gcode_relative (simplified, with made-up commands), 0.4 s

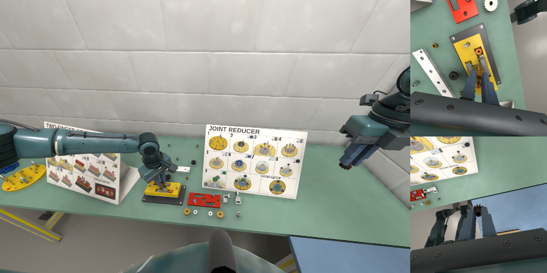R 391 -349 327, 0 -1 -100, 0 -100 1, 13. L 428 219 98, 0 0 -100, -83 55 0, 12. Base. Head 5 38. Camera 115 8 596, 78 7 -62, 9 -100 0

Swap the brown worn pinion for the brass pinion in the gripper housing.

T1 G91 G1 X0.0 Y0.0 Z0.0 A0.0 B0.0 C0.0 S0.0
T2 G91 G1 X-0.2 Y-0.1 Z-6.8 A0.0 B-0.1 C1.9 S0.2
